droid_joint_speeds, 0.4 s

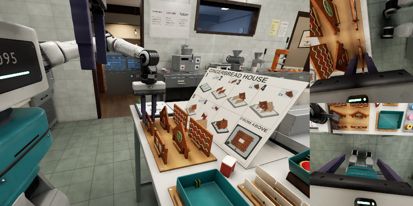R joints 122 5 -73 89 -56 107 -85, 303 35 1173, 0 0 -100, 0 -100 0, 128. L joints 113 49 -118 106 -78 77 -31, 448 244 915, 0 0 -100, -99 -12 0, 30. Torso joints 338. Camera 382 -320 1193, 15 93 -33, 99 -16 2

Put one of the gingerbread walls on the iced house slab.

[0.00, 0.00, 0.00, 0.00, 0.00, 0.00, 0.00, 0.00, -0.01, 0.00, -0.01, 0.03, -0.04, -0.02, 0.03, 0.77, 0.000]
